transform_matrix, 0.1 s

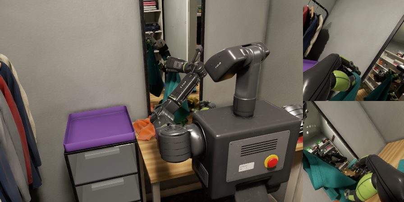R 474 -54 1058, 88 44 -15, 46 -87 19, 50, tips 15 14 124, 21 79 125, 4 79 126, -13 80 121, -28 82 109. L 650 29 1270, 97 -11 -21, -17 -94 -30, 0, tips 18 -51 120, 29 -57 126, 3 -51 123, -12 -48 122, -28 -50 109. Base. Camera -544 412 1580, 90 -19 -40, -24 -97 -6
right matrix: 0.046 0.464 0.885 0.474 0.237 -0.865 0.441 -0.054 0.970 0.189 -0.149 1.058; gripper: 0.050; thumb: 0.015 0.014 0.124; index: 0.021 0.079 0.125; middle: 0.004 0.079 0.126; ring: -0.013 0.080 0.121; little: -0.028 0.082 0.109
left matrix: 0.161 -0.173 0.972 0.650 -0.323 -0.940 -0.114 0.029 0.933 -0.295 -0.207 1.270; gripper: 0.000; thumb: 0.018 -0.051 0.120; index: 0.029 -0.057 0.126; middle: 0.003 -0.051 0.123; ring: -0.012 -0.048 0.122; little: -0.028 -0.050 0.109
base: 0.000 0.000 0.000

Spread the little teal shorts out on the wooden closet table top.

left matrix: 0.160 -0.173 0.972 0.650 -0.322 -0.940 -0.114 0.029 0.933 -0.294 -0.206 1.271; thumb: 0.020 -0.072 0.107; index: 0.019 -0.036 0.117; middle: 0.004 -0.045 0.121; little: -0.027 -0.050 0.109
